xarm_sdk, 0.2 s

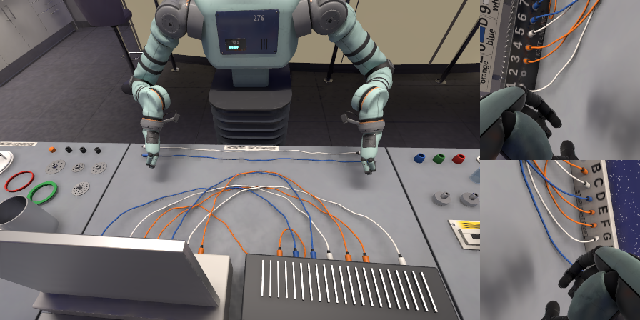R 380 -311 58, 10 -43 -90, 95 30 -4, 11, tips 14 23 90, 14 56 91, 6 37 63. L 380 382 58, 9 42 -90, -95 31 4, 11, tips 14 -23 91, 14 -56 92, 6 -36 62. Base. Camera 857 60 634, -65 -10 -75, -8 99 -6
right.set_servo_cartesian([380.4, -310.5, 57.9, -177.7, 25.8, 108.3])
right.set_gripper_position(115)
right.move_thumb(14.2, 22.8, 90.5)
right.move_index(14.4, 55.9, 91.3)
right.move_middle(5.5, 36.8, 62.6)
left.set_servo_cartesian([379.8, 381.9, 58.3, 177.2, 25.4, -109.0])
left.set_gripper_position(112)
left.move_thumb(14.4, -23.2, 90.7)
left.move_index(14.2, -56.4, 92.0)
left.move_middle(5.6, -36.3, 61.8)
base.move(0.0, 0.0, 0.0)

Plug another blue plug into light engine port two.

right.set_servo_cartesian([352.6, -334.0, 46.8, -178.6, 25.5, 100.6])
right.set_gripper_position(112)
right.move_thumb(14.2, 22.8, 89.8)
right.move_index(14.2, 55.9, 91.3)
right.move_middle(5.5, 36.8, 62.3)
left.set_servo_cartesian([353.6, 394.0, 47.6, 178.0, 25.6, -101.7])
left.set_gripper_position(110)
left.move_thumb(14.4, -23.0, 90.7)
left.move_index(14.0, -56.4, 91.9)
left.move_middle(5.6, -36.5, 61.2)
